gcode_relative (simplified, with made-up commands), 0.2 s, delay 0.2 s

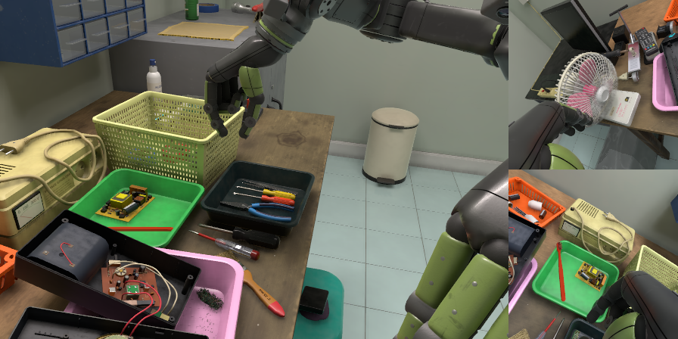R 424 -475 187, 7 18 -98, 64 -76 -9, 8, tips 16 30 123, 16 63 124, 6 44 73, -10 40 65, -21 39 58. L 511 -37 244, 0 0 -100, -100 0 0, 96, tips 15 12 123, 21 -106 124, 4 -106 125, -13 -107 122, -28 -104 102. Camera 715 37 437, -48 -74 -47, -85 53 4

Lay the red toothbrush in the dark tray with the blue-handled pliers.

T1 G91 G1 X23.1 Y-8.8 Z-13.6 A1.5 B0.1 C-8.0 S17.2
